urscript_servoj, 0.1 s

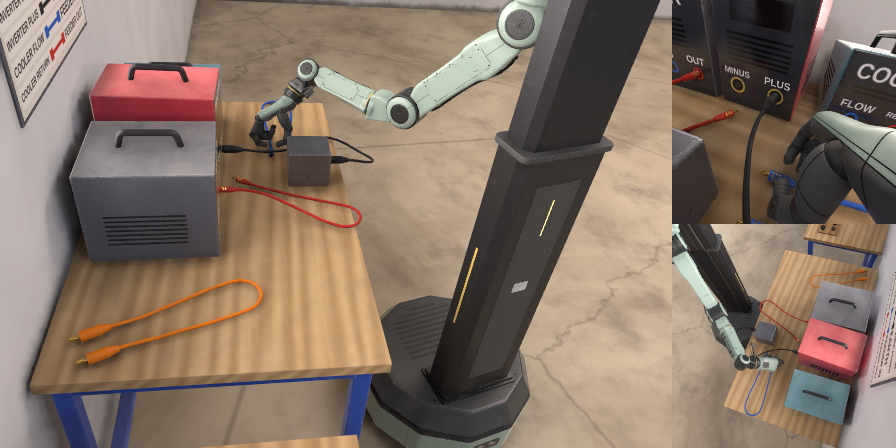R joints -34 34 63 40 -81 -33, 503 484 823, -39 10 -91, 27 96 -1, 12, tips 22 34 129, 24 78 130, 8 52 90, -14 48 80. Torso joints 625. Base. Camera -962 941 1725, 71 -34 -61, -37 -92 8
servoj([-0.5973, 0.5912, 1.0973, 0.6901, -1.4136, -0.5713])
rq_move(229)
set_thumb([0.022, 0.034, 0.129])
set_index([0.024, 0.078, 0.130])
set_middle([0.008, 0.052, 0.090])
set_ring([-0.014, 0.048, 0.080])
set_torso([0.625])
set_base([0.000, 0.000, 0.0000])

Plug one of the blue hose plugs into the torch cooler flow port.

servoj([-0.5992, 0.5886, 1.0898, 0.6907, -1.4046, -0.5759])
set_index([0.023, 0.078, 0.130])
set_ring([-0.013, 0.049, 0.079])
set_base([0.000, 0.000, 0.0006])
